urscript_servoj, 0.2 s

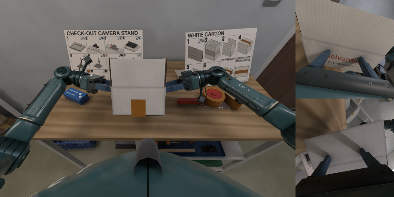R joints 50 41 -56 81 -42 65 -52, 486 -72 1009, -12 97 -19, -85 1 53, 90. L joints 35 33 -25 79 120 -86 -45, 485 133 1010, -12 -98 -18, -85 0 53, 90. Torso joints 432. Base. Head 0 48. Camera 108 0 1358, 67 0 -74, 0 -100 0
servoj([0.8764, 0.7087, -0.9858, 1.4203, -0.7311, 1.1416, -0.9032]) # right
rq_move(46) # right
servoj([0.6187, 0.5838, -0.4288, 1.3713, 2.0918, -1.4954, -0.7813]) # left
rq_move(46) # left
set_torso([0.432])
set_base([0.000, 0.000, 0.0000])
set_head([0.0017, 0.8386])

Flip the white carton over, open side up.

servoj([0.8705, 0.7029, -0.9827, 1.4406, -0.7911, 1.1251, -1.0058]) # right
rq_move(47) # right
servoj([0.6080, 0.5857, -0.4287, 1.4088, 2.0268, -1.4711, -0.8861]) # left
